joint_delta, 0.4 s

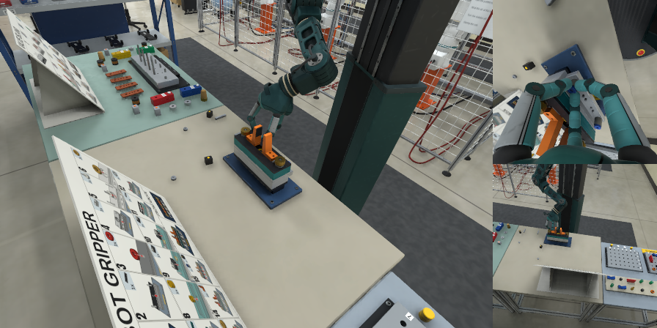R joints -85 -39 116 -51 -92 -51, 214 49 75, 31 14 -94, -82 54 -19, 10, tips 0 -14 152, 8 5 150, -14 8 151. Torso joints 822. Base. Camera 364 658 551, -13 -72 -68, -99 15 4

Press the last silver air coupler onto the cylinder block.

R510503502499505483502t500499500i501500500m499500500 B500500500
